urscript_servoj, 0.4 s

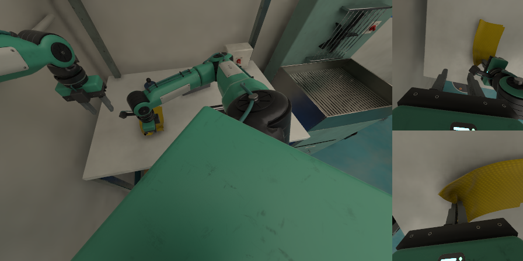R joints 62 54 -80 123 66 -89 20, 466 -236 22, 5 -5 -100, 74 -67 7, 3. L joints 114 -4 -113 78 120 -73 31, 564 -135 216, 0 0 -100, -67 -74 0, 50. Torso joints 658. Camera 95 -60 584, 30 -44 -85, -83 -56 0
servoj([1.0872, 0.9350, -1.4026, 2.1394, 1.1446, -1.5606, 0.3548]) # right
rq_move(248) # right
servoj([1.9973, -0.0730, -1.9739, 1.3628, 2.0950, -1.2733, 0.5352]) # left
rq_move(140) # left
set_torso([0.658])

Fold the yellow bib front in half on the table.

servoj([1.1757, 0.9827, -1.3086, 2.0537, 1.3486, -1.6136, 0.2031]) # right
rq_move(241) # right
servoj([1.9977, -0.0723, -1.9739, 1.3642, 2.0948, -1.2728, 0.5358]) # left
